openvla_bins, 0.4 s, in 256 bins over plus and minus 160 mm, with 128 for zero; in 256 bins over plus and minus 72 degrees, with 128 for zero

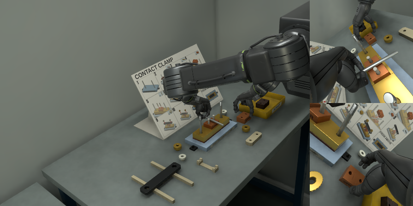R 385 40 1496, 9 86 50, -71 -29 64, 55, tips 13 6 105, 20 73 106, 6 73 105, -9 34 56, -18 33 50. L 209 62 1429, 23 90 36, -69 41 -60, 0, tips 14 -30 90, 16 -44 92, 6 -38 53, -9 -36 47, -19 -35 43. Base. Camera 832, -11 -87 -48

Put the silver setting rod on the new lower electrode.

128 128 128 128 128 128 176 128 128 128 128 128 128 128 128 128 128 128 128 128 128 128 128 130 130 122 131 122 0 128 128 128 128 128 128 128 128 128 128 128 128 128 128 128 128 128 128
